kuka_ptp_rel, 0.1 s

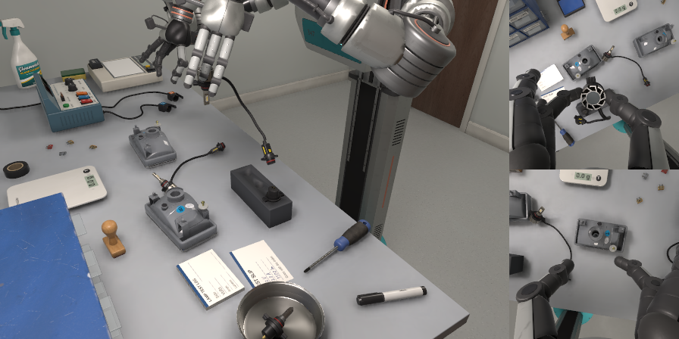R joints 60 31 -42 108 -128 107 -51, 576 -145 234, 41 10 -91, 23 -97 0, 56, tips 0 -38 145, 23 102 129, 0 36 147, -23 102 129. L joints 86 42 -59 92 -99 98 -72, 607 203 356, 31 -19 -93, -49 -87 1, 25, tips 0 21 144, 23 -78 145, 0 -22 146, -23 -77 145. Torso joints 706. Camera 911 929 630, -42 -73 -55, -87 50 0

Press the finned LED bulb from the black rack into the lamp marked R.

R: GRIP(56.6)
L: PTP_REL {A1 -1.46, A2 -0.14, A3 -0.67, A4 -1.59, A5 -1.37, A6 -1.97, A7 -1.18}
L: GRIP(10.6)
